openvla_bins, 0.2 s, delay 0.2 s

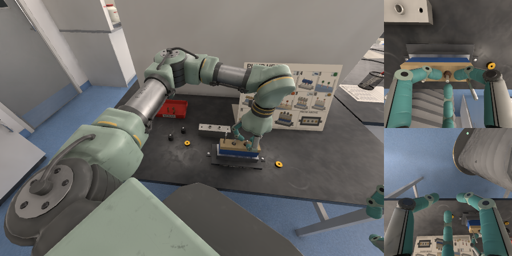R 344 180 242, 0 70 72, -80 -43 42, 41, tips 0 -29 146, 24 14 146, -24 14 146. L 205 56 519, 0 70 72, 92 -29 28, 26, tips 0 21 132, 19 -10 133, -18 -10 132. Base. Head 37 46. Camera 1332, 0 -69 -72

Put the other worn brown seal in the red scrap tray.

128 128 128 128 128 128 73 128 128 128 128 128 128 128 128 128 128 128 128 128 128 128 47 128 128 128 128 128 128 128 128 128 128 128 128 128 128
